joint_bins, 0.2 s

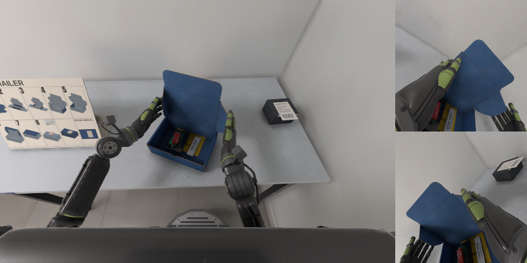R joints -20 -1 -25 131 -29 -33 104, 416 -40 988, 68 72 -16, 72 -69 -5, 29, tips 55 104 74, 27 142 98, 4 153 102, -18 144 98, -40 123 85. L joints -2 28 -9 116 72 -34 45, 458 104 984, 16 -97 -16, -98 -17 4, 29, tips 55 -104 74, 27 -143 97, 4 -153 100, -18 -144 98, -40 -123 85. Torso joints 461. Base. Head 0 55. Camera 92 2 1419, 57 0 -82, 0 -100 0

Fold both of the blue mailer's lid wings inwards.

127 127 124 129 122 127 131 74 128 128 128 128 128 128 128 128 128 128 128 128 128 128 128 128 128 128 128 128 128 129 72 128 128 128 128 128 129 128 128 130 128 128 128 128 128 128 127 128 128 128 128 128
